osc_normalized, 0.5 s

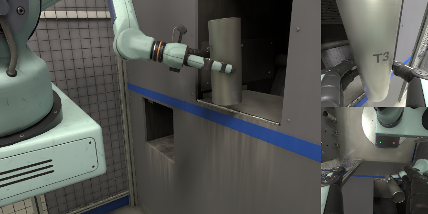R 360 -251 755, 0 0 -100, 0 100 0, 152, tips 0 -92 177, 15 90 178, -15 90 178. L 601 -80 470, 76 -60 -25, -62 -79 1, 76, tips 0 50 176, 15 -48 178, -15 -49 178. Camera 92 -584 559, 48 83 -28, 86 -51 -5

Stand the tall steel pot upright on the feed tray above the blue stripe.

[0.000, 0.000, 0.000, 0.000, 0.000, 0.000, -1.00, 0.000, 0.000, 0.000, 0.000, 0.000, 0.000, 0.000, 0.000, 0.000, 0.653, -0.213, -0.045, 0.008, 0.008, 0.535, 0.19, 0.000, 0.000, 0.000, 0.000, 0.000, 0.000, 0.000, 0.000, 0.000]
